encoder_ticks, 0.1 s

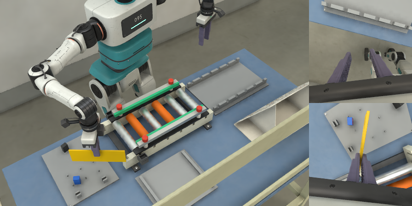R joints 99 75 -90 77 -90 98 -39, 446 -549 148, 1 -1 -100, -66 75 -1, 6. L joints 118 73 -105 130 -77 94 -115, 331 296 159, 0 0 -100, 16 -99 0, 52. Torso joints 380. Base. Camera 1141 -926 1248, -47 48 -74, 73 68 -2
3172,2905,1024,2925,1022,3168,1601,6,3389,2882,852,3525,1178,3118,743,52,380,0,0,2048

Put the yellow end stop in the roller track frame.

3176,2924,1040,3026,1039,3191,1876,0,3389,2883,852,3526,1177,3117,742,51,380,0,0,2048
